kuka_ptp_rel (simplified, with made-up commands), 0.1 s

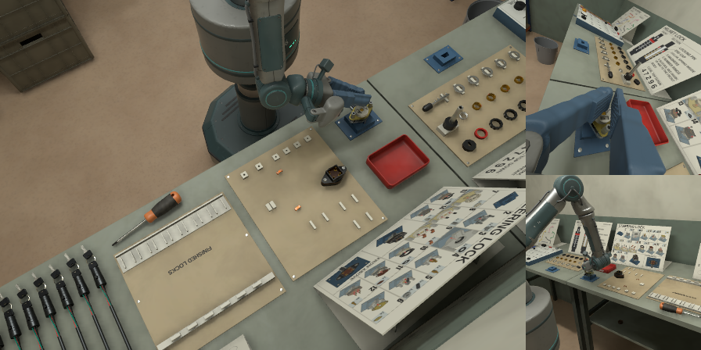R joints 38 44 124 87 69 -2, 516 -86 98, 59 72 -37, 81 -54 24, 4. Torso joints 165. Camera 792 -682 964, -33 28 -90, 72 69 -5

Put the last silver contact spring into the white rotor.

PTP_REL {A1 -0.05, A2 0.34, A3 0.02, A4 0.20, A5 -0.03, A6 -0.40}
